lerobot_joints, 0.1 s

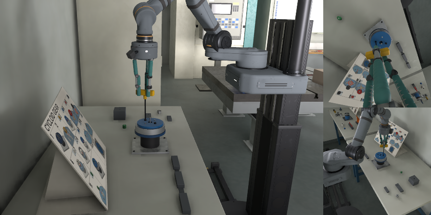R joints 19 -51 33 93 -17 63 97, 543 159 230, 0 1 -100, -99 -13 0, 30. Torso joints 835. Base. Camera 558 1329 532, -7 -95 -30, -100 7 2
{"j1.pos": 19.3, "j2.pos": -51.2, "j3.pos": 33.0, "j4.pos": 93.3, "j5.pos": -16.6, "j6.pos": 62.6, "j7.pos": 97.2, "grip.pos": 23, "t1.pos": 835.5, "forward.pos": 0.0, "left.pos": 0.0, "turn_left.pos": 0.0}

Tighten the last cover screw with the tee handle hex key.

{"j1.pos": 19.2, "j2.pos": -51.0, "j3.pos": 33.0, "j4.pos": 93.3, "j5.pos": -16.6, "j6.pos": 62.6, "j7.pos": 99.2, "grip.pos": 16, "t1.pos": 835.5, "forward.pos": 0.0, "left.pos": 0.1, "turn_left.pos": 0.0}
